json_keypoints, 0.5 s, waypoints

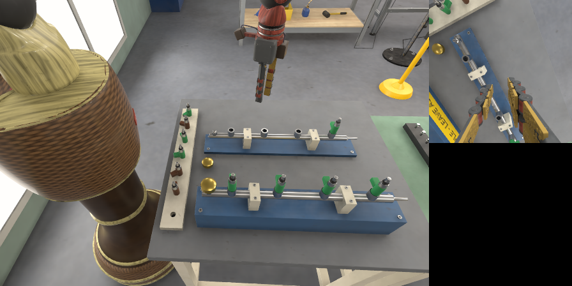R 597 -121 179, 1 0 -100, 70 72 0, 30. Base. Camera 286 -631 631, 19 62 -76, 95 -32 -2
{"arm": {"points": [595.5, -120.4, 299.4, 579.4, -138.8, 179.3, 614.1, -102.9, 179.5]}, "base": [0.0, 0.0, 0.000]}

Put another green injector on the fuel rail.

{"arm": {"points": [483.6, -35.5, 297.2, 481.9, -60.8, 177.3, 485.3, -11.0, 177.1]}, "base": [0.1, -0.1, 0.000]}
